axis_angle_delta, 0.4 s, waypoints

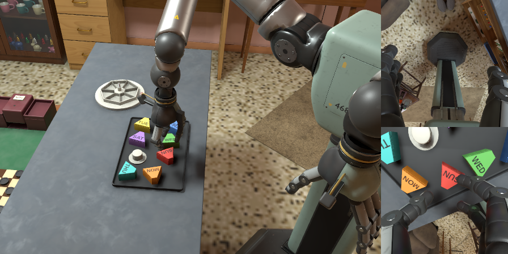R 348 -435 99, 1 0 -100, -96 -26 -1, 112, tips 0 -26 145, 23 26 147, 0 103 128, -23 26 147. L 406 64 315, 0 0 -100, 0 -100 0, 126, tips 0 76 145, 23 -74 147, 0 -74 147, -23 -74 147. Base. Camera 852 140 836, -54 -51 -67, -71 70 4

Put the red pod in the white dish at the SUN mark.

right position: -0.3 -0.3 -5.9; rotation: 0.11 0.10 -0.99 1.2; gripper: 11.2; thumb: 0.0 0.0 0.0; index: 0.0 0.0 0.0; middle: 0.0 0.0 0.0; ring: 0.0 0.0 0.0
left position: 0.0 0.0 0.0; rotation: -0.58 -0.81 -0.08 0.1
